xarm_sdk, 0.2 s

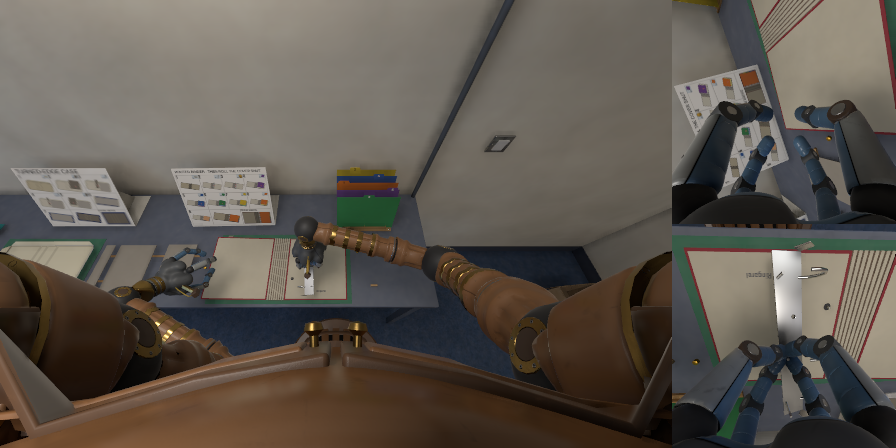R 442 107 92, -1 5 -100, 70 71 3, 0, tips 0 -5 175, 13 1 174, 1 13 175, -9 0 173. L 406 509 165, 65 -30 -70, -75 -44 -50, 50, tips 0 35 179, 35 0 179, 0 -35 179, -35 0 179. Base. Head 0 60. Camera 101 2 1010, 49 0 -87, 0 -100 0
right.set_servo_cartesian([442.3, 107.4, 91.6, 178.5, -2.2, 135.4])
right.set_gripper_position(0)
right.move_thumb(0.0, -4.9, 175.4)
right.move_index(12.8, 1.1, 174.3)
right.move_middle(0.5, 13.3, 174.9)
right.move_ring(-8.9, 0.4, 172.6)
left.set_servo_cartesian([405.8, 508.7, 165.0, -144.4, -30.3, -79.5])
left.set_gripper_position(217)
left.move_thumb(0.0, 34.8, 179.2)
left.move_index(34.6, 0.0, 179.0)
left.move_middle(0.0, -34.7, 179.0)
left.move_ring(-34.7, 0.0, 179.0)
base.move(0.0, 0.0, 0.0)
head.move(-0.1, 60.2)

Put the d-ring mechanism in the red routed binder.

right.set_servo_cartesian([443.5, 150.8, 78.8, 177.5, -2.3, 135.5])
right.move_thumb(0.0, 5.9, 168.1)
right.move_index(-1.5, -0.3, 165.3)
right.move_middle(0.0, -2.7, 164.9)
right.move_ring(0.0, 0.4, 166.6)
left.set_servo_cartesian([405.5, 508.5, 165.3, -144.3, -30.4, -79.6])
left.set_gripper_position(218)
left.move_index(35.0, 0.0, 179.1)
left.move_middle(0.0, -35.0, 179.1)
left.move_ring(-35.0, 0.0, 179.2)
base.move(0.0, -0.1, 0.0)
